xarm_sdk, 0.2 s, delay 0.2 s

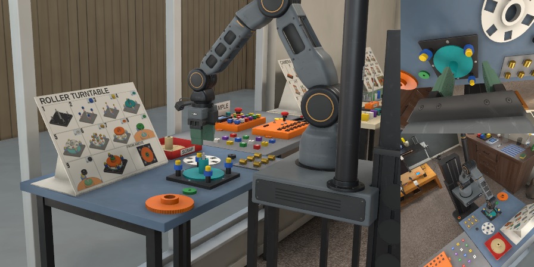R 455 13 111, -1 0 -100, 4 -100 0, 58. Base. Camera -470 1409 496, 54 -81 -22, -83 -56 0
arm.set_servo_cartesian([454.7, 13.0, 111.3, 179.9, 0.4, 2.5])
arm.set_gripper_position(525)
base.move(0.0, 0.0, 0.0)

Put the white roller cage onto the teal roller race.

arm.set_servo_cartesian([510.7, -67.3, 99.7, 180.0, 0.3, -8.3])
